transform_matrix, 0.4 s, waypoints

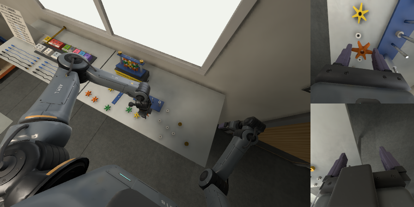R 526 -384 101, 0 0 -100, 0 -100 0, 94. L 365 183 115, 0 0 -100, 100 8 0, 57. Base. Head 28 69. Camera 210 26 850, 32 17 -93, 46 -89 0
right matrix: 1.000 0.000 0.000 0.526 0.000 -1.000 0.000 -0.384 0.000 0.000 -1.000 0.101; gripper: 0.094
left matrix: -0.075 0.997 0.002 0.365 0.997 0.075 -0.004 0.183 -0.004 0.001 -1.000 0.115; gripper: 0.057
base: 0.000 0.000 0.000
head: 0.482 1.200

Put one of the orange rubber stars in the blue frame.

right matrix: 1.000 0.000 0.000 0.525 0.000 -1.000 0.000 -0.384 0.000 0.000 -1.000 0.101
left matrix: -0.017 1.000 0.003 0.488 1.000 0.017 -0.002 0.200 -0.002 0.003 -1.000 0.142; gripper: 0.053
